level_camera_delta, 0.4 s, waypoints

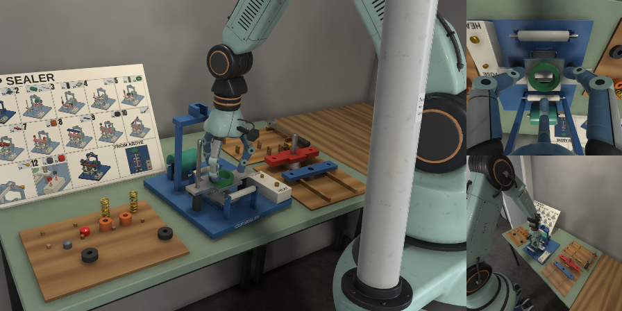R 9 463 910, 0 100 0, -98 0 -20, 70, tips 0 -43 147, 37 22 146, -37 21 147. Base. Camera 571, 3 43 90, 100 -7 0

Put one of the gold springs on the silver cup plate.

R501471501t500500500i500500500m499500500 B500500500
